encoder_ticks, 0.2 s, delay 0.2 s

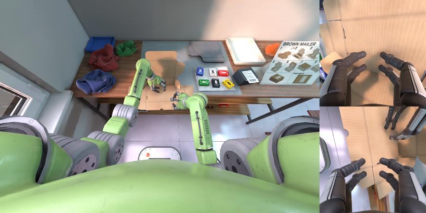R joints -5 -50 67 89 38 -88 34, 460 -115 61, 49 24 -84, 87 -11 48, 32, tips 18 -24 146, 18 24 146, -18 24 147, -18 -24 146. L joints -11 17 33 47 61 -113 -39, 583 -9 28, 1 -42 -91, -1 91 -42, 31, tips 18 24 147, 18 -23 147, -18 -23 147, -18 23 146. Torso joints 701. Base. Head 0 64. Camera 94 0 726, 44 0 -90, 0 -100 0
1992,1477,2807,3055,2478,1045,2430,32,18,-24,146,18,24,146,-18,24,147,-18,-24,146,1918,2247,2427,2587,2744,765,1608,31,18,24,147,18,-23,147,-18,-23,147,-18,23,146,701,0,0,2048,2049,2776

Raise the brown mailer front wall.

1783,1414,2725,3135,2152,1199,2577,40,18,-28,146,18,28,146,-18,28,147,-18,-28,146,1918,2248,2423,2587,2742,770,1603,34,18,26,147,18,-23,147,-18,-23,147,-18,23,147,701,0,0,2048,2048,2776
